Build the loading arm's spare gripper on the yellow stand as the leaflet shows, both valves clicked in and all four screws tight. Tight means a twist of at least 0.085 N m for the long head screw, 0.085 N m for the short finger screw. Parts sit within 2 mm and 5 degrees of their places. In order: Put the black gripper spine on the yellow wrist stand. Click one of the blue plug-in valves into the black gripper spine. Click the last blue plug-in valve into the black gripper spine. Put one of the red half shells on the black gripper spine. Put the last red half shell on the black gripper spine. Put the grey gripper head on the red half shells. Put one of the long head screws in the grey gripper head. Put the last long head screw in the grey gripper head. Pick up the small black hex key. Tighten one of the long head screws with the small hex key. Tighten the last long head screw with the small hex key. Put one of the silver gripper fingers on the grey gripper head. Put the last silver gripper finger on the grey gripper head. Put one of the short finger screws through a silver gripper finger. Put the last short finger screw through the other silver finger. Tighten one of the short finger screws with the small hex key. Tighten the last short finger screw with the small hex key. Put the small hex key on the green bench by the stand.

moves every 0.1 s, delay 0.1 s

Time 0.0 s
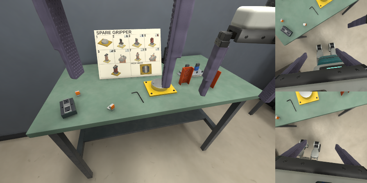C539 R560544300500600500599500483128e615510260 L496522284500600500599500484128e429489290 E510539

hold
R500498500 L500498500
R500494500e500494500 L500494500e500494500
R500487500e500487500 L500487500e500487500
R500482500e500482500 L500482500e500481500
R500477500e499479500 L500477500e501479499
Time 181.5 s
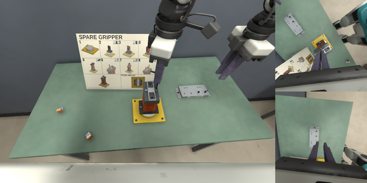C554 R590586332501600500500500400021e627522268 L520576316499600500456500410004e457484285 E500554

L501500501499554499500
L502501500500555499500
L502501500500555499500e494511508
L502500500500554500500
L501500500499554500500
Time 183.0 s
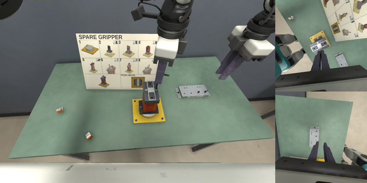C554 R590586332501600500500500400021e627522268 L521576316499600501536500593004e449504296 E500554

L500501500499554500500e499506502
L500501500500554500500
L500501500500554500500
L500501500500554500500
L500501500500554500500
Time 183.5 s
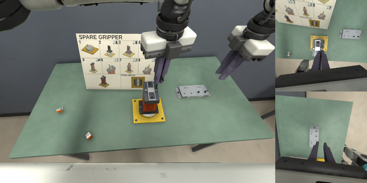C554 R590586332501600500500500400021e627522268 L521577316500600500598500518004e448508298 E500554

L500500501500555499500
L499500501500555499500
L500500501500550500500
L500500501500531500500
L500500500500511500500
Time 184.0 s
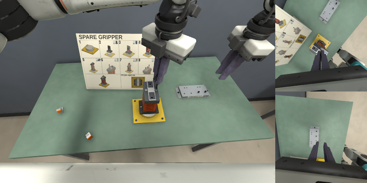C554 R590586332501600500500500400021e627522268 L521577316500600500568500427004e448513299 E500554

hold
hold
L500498500500497500500
L500496500500493500500
L501495500500491500500
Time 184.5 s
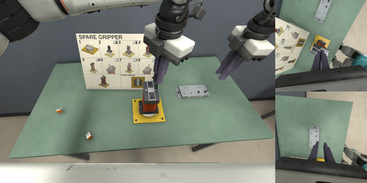C554 R590586332501600500500500400021e627522268 L520576316500600500562500421004e447513299 E500554

L501496500500487500500
L501498500500472500500
L500499499500456500500e500491498
L500499499500449500500
L500500499500448500500
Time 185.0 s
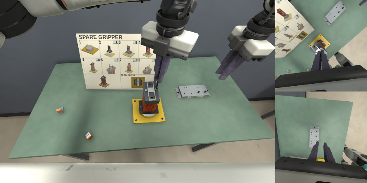C554 R590586332501600500500500400021e627522268 L521575316500600500590500456004e448510299 E500554

L501500500500447500500
L501500500500447500500
L500500501500447500500e501489496
L500500501500448499500
L501499501500448499500
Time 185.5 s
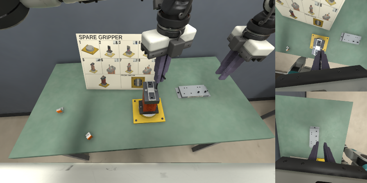C554 R590586332501600500500500400021e627522268 L521575316500600500586500551004e448506297 E500554

L501499501500447500500
L500500501500447500500
L501500501500447500500
L500501501500447500500
L500500501500448500500e503487494
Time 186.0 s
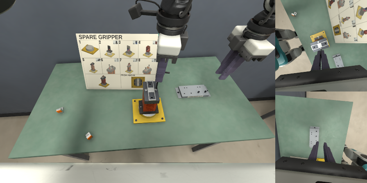C554 R590586332501600500500500400021e627522268 L521575317500600500504500600004e449501296 E500554

L500500500500448500500
L499500500500447500500
L499500501500447500500
L499500501500447500500
L499500501500447500500
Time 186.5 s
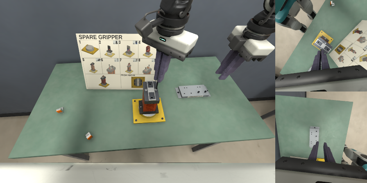C554 R590586332501600500500500400021e627522268 L521575317500600500418500558004e451495293 E500554

L499500500500447500500
L499500500500447500500
L499500499500448500500e508485490
L499499499500448500500
L500499499500447500500
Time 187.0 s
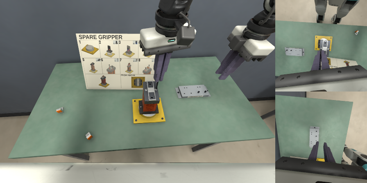C554 R590586332501600500500500400021e627522268 L520575317500600500407500463004e453489288 E500554

L500500499500447500500
L500500500500451501500
L500500500499470500500
L500500500500489500500
L499500500500498500500
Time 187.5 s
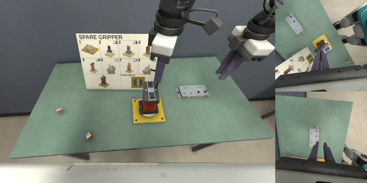C554 R589586332501600500500500400021e627522268 L520575317500600500467500405004e457483284 E500554

hold
hold
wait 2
L500502499
L500504499
L500504499
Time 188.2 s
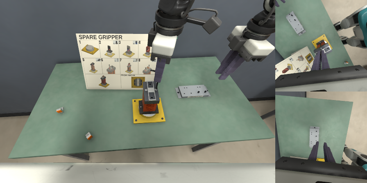C554 R590586332501600500500500400021e627522268 L520575316500600500469500405004e458483283 E500554

L500504499500504500500
L500503500500521500500
L501501500499540500500
L500500500499549500500
L500500500499550499500
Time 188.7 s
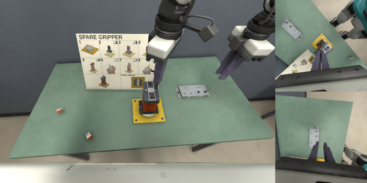C554 R590586332501600500500500400021e627522268 L520577316499600500441500419004e456486286 E500554

L500501499500550499500
L501501499500550500500
L501501500499550500500
L502501500499550500500e497511507
L502500499499550500500
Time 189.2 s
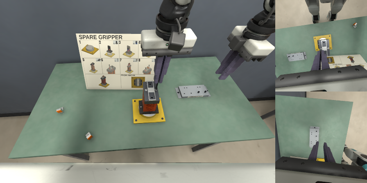C554 R590586332501600500500500400021e627522268 L520577317499600501400499501004e452492291 E500554

L502500499499550500500
L501500499499550499500
L501500499499550499500
L500500499500550499500
L500500499499550499500
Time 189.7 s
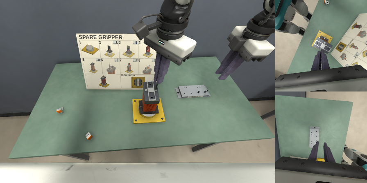C554 R590586332501600500500500400021e627522268 L521577317499600500442499581004e451498294 E500554

L500500499499551500500
L500500499499551500500e499507503
L500501499500550500500
L500501499500550500500
L500500499500550500500
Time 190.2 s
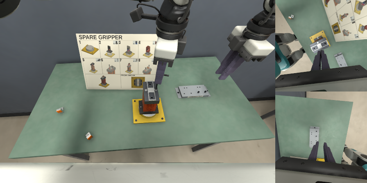C554 R590586332501600500500500400021e627522268 L521577316500600501533500595004e449503296 E500554

L500500499499550500500
L499500499499550500500
L499500499499548500500
L499500499499540500500
L499500499500531500500
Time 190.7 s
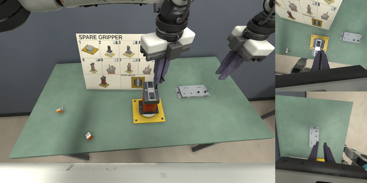C554 R590586332501600500500500400021e627522268 L521577316500600500595500530004e448509298 E500554

L500499499500526500500
L500499499499525500500
L500499499499525500500
L500499499500524500500e500500500
L500500500500492500500
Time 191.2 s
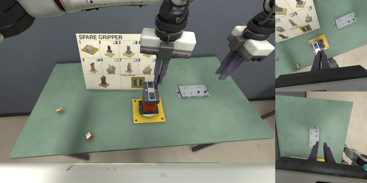C554 R590586332501600500500500400021e627522267 L521577316500600500598500478004e447511299 E500554

hold
hold
hold
hold
L500500500500508500500
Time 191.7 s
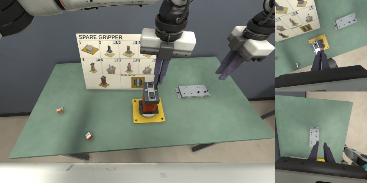C554 R590586332501600500500500400021e627522268 L521577316500600500599500485004e447510299 E500554

L500500500500515500500
L500500500500517500500
L500500499500516500500
L500500499500510500500
hold
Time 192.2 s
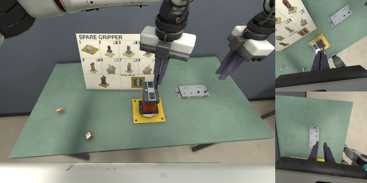C554 R590586332501600500500500400021e627522268 L521577316500600500592500461004e447511299 E500554

hold
L501500499499494500500
L501500499499488500500
L501499500500489500500
L501497500500494499500
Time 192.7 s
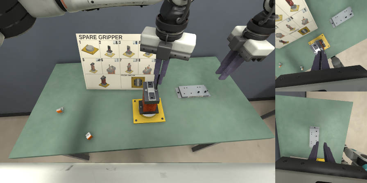C554 R590586332501600500500500400021e627522268 L521577316500600500596500471004e448511299 E500554

L501496500500496499500
L500496500500497499500
L499497500500498500500
L499497500
L500498500
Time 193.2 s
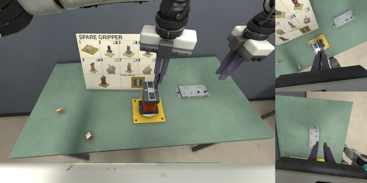C554 R590586332501600500500500400021e627522268 L521575315501600500597499477004e447510299 E500554

hold
hold
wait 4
L494494501500495500500
L486490502500489500500
L473493504500480500500
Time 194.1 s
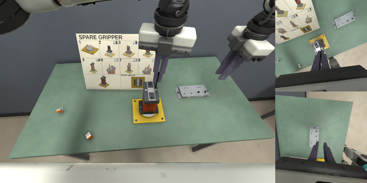C554 R589586332501600500500500400021e627522268 L519573316501600500598500482004e446509298 E500554

L462499506499472500500
L457501507499469500500
L458501508499468500500
L459500506500468501500
L459499505500468501500
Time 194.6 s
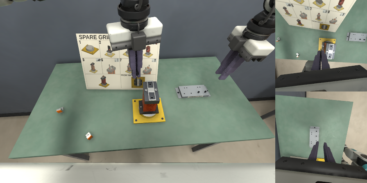C554 R590586332501600500500500400021e627522268 L499573319501600500594499535004e428508297 E500554

L458500505500468501500
L456501506499469500500
L456501506499469500500e466497484
L457500505500468501500
L459500505500468501500
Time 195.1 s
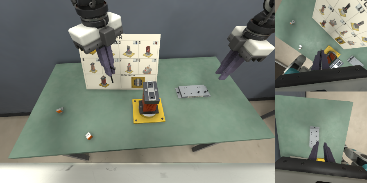C554 R590586332501600500500500400021e627522267 L475573322501600500557499582004e409507290 E500554

L460502506500469500500
L460504507500469500500
L460503506500468501500
L458502506499468501500
L458502506500469500500
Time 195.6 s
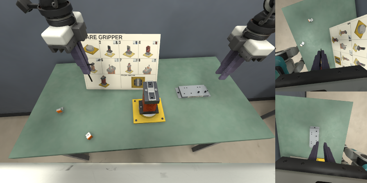C554 R590586332501600500500500400021e627522268 L453574325500600500501500600004e394508280 E500554

L459502506500469500500e481502482
L460502506500468501500e484501483
L461500507500468501500e486503485
L460499507500469500500e486503484
L461500507500471500500
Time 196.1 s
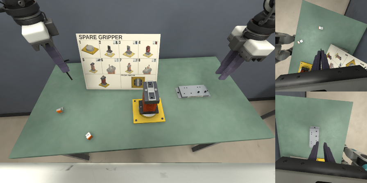C554 R590586332501600500500500400021e627523268 L430575329500600500444500583004e384510271 E500554

L464501506500474501500
L472502505500480501500
L481502504500486501500
L490501502500493501500
L497500501500498500500
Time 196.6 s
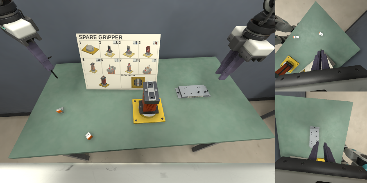C554 R590586332501600500500500400021e627522268 L415575331500600500416500555004e380512265 E500554

hold
hold
B499500501
B495500509
B486500523
R499499499 L499500498 B476499539
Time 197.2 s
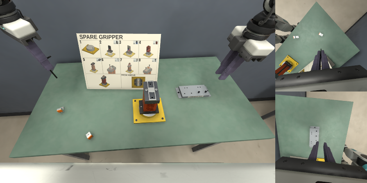C554 R589587332501600500500500400021e627522267 L415575331500600500416500555004e379512265 E500554

R498498499 L498499497 B467498552
B461498561
L499499499 B458498567
R500500500 B458497569
B460497566
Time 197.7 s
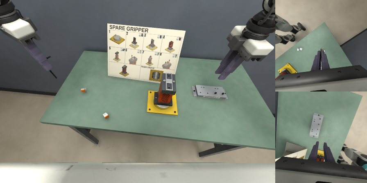C554 R589586333501600500500500400021e627522268 L414575331500600500416500555004e379512265 E500554

B464498558
B471499546
L501500501 B480499533
R501501500 B490500517
L502501502
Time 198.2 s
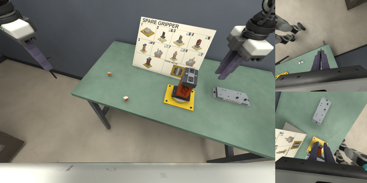C554 R589586333501600500500500400021e627523269 L414575331500600500416500555004e379512265 E500554

R502501501 L502501502
hold
hold
hold
hold
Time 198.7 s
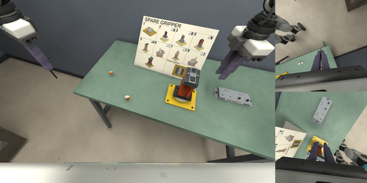C554 R590586333501600500500500400021e627522268 L415575331500600500416500555004e379512265 E500554

hold
R489499501500504500505
R476497501500508500500
R463497501500511500500
R455498501500514500508
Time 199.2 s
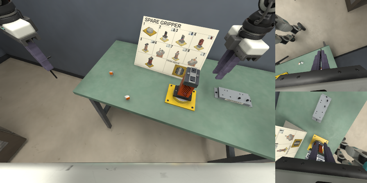C554 R585586333501600500495500400022e625522270 L415575331500600500416500555004e379512265 E500554

R451499501500515500500
R450499500500516500504
R450500501500516500500e475493523
R451501502500516501500
R453506502500516501500
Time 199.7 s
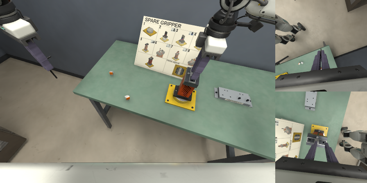C554 R559585333501600500467500406034e614520282 L415575331500600500416500555004e379512265 E500554

R454514500501515500503
R456521498501514500500
R457525497500514501500
R457527498500514501500
R457526500501514500503
